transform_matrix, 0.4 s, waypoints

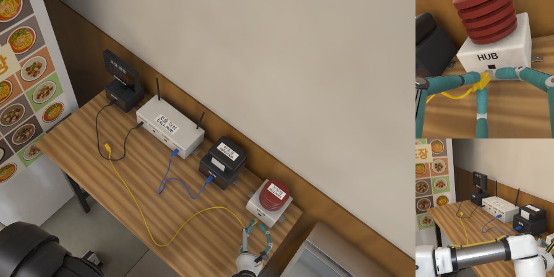R 521 -459 58, 90 24 -36, -11 -67 -73, 21, tips 0 -13 200, 20 12 200, -14 3 202. Base. Camera 20 -405 1335, 48 17 -86, 49 -86 10
matrix: 0.415 -0.111 0.903 0.521 -0.699 -0.674 0.238 -0.459 0.582 -0.730 -0.358 0.058; gripper: 0.021; thumb: 0.000 -0.013 0.200; index: 0.020 0.012 0.200; middle: -0.014 0.003 0.202
base: 0.000 0.000 0.000

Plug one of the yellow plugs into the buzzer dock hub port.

matrix: 0.403 -0.097 0.910 0.527 -0.698 -0.676 0.236 -0.460 0.592 -0.730 -0.340 0.056; gripper: 0.006; thumb: 0.000 -0.007 0.199; middle: -0.006 -0.007 0.198
